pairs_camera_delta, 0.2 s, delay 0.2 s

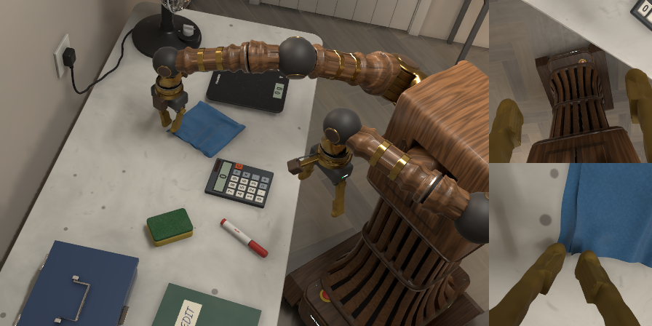R -191 -102 1603, -6 64 77, 79 50 -35, 12. L 165 63 1330, -9 63 77, -56 -67 48, 100. Camera 1965, 10 -63 -77

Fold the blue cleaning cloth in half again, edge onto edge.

R: position x=-1 y=+5 z=+6 rotation rx=-1.1 ry=+0.1 rz=+0.6 | L: position x=+0 y=+0 z=+0 rotation rx=+0.0 ry=-0.1 rz=+0.0
